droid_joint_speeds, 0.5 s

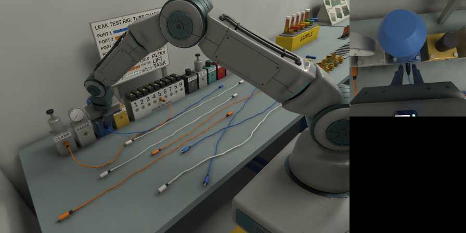R joints -31 50 -7 75 -12 34 39, 710 279 907, 43 -2 -90, -4 -100 0, 23. Torso joints 509. Base. Camera -41 506 1353, 68 -51 -52, -65 -75 -12

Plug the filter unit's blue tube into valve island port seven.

[-0.01, -0.27, -0.15, 0.37, 0.02, -0.04, 0.18, 0.79, 0.000, 0.000, 0.000, 0.000]
